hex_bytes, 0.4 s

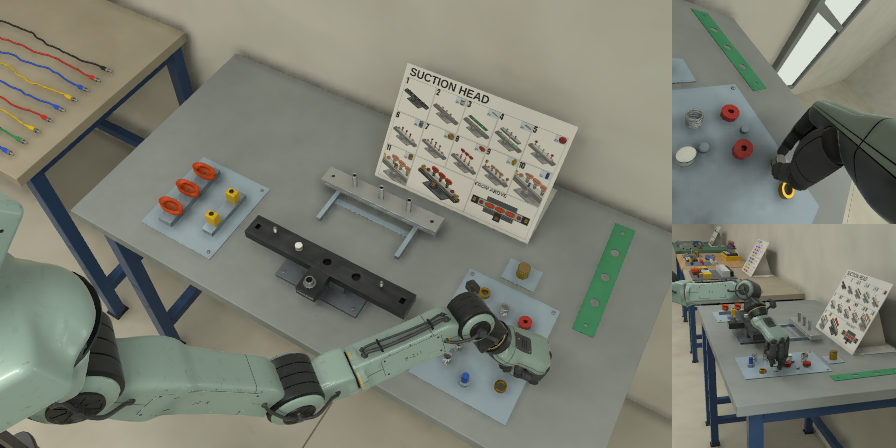R 326 1289 561, 0 100 0, 99 0 -12, 4, tips 19 38 148, 22 70 150, 8 52 84, -13 49 73. Base. Camera 1326, -3 81 59, 100 4 0

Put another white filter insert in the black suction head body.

8D7642584802800655FFF8008008008008008008018037C78008117C8800800800
